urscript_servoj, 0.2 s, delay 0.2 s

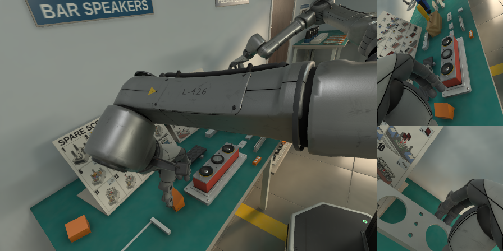R joints 94 84 -111 113 54 -47 82, 672 -421 185, 1 -1 -100, 97 -23 1, 55, tips 12 13 134, 26 85 135, 7 85 135, -11 47 60. L joints 82 92 -86 86 142 -73 -80, 562 504 215, 0 0 -100, -16 99 0, 65, tips 12 -11 134, 26 -91 136, 7 -91 135, -11 -43 71. Torso joints 646. Base. Camera 354 772 565, 44 -75 -49, -89 -45 -11
servoj([1.6324, 1.4624, -1.9379, 1.9669, 0.9372, -0.8168, 1.4239]) # right
rq_move(119) # right
set_thumb([0.012, 0.013, 0.134]) # right
set_index([0.026, 0.085, 0.135]) # right
set_middle([0.007, 0.085, 0.135]) # right
set_ring([-0.011, 0.047, 0.060]) # right
servoj([1.4289, 1.6017, -1.5043, 1.4924, 2.4755, -1.2700, -1.3912]) # left
rq_move(96) # left
set_thumb([0.012, -0.011, 0.134]) # left
set_index([0.026, -0.091, 0.136]) # left
set_middle([0.007, -0.091, 0.135]) # left
set_ring([-0.011, -0.043, 0.071]) # left
set_torso([0.646])
set_base([0.000, 0.000, 0.0000])

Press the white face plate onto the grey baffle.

servoj([1.6946, 1.3176, -1.8990, 2.0501, 0.9497, -0.9826, 1.5915]) # right
rq_move(154) # right
set_thumb([0.013, 0.026, 0.133]) # right
set_index([0.025, 0.078, 0.134]) # right
set_middle([0.007, 0.080, 0.134]) # right
rq_move(95) # left
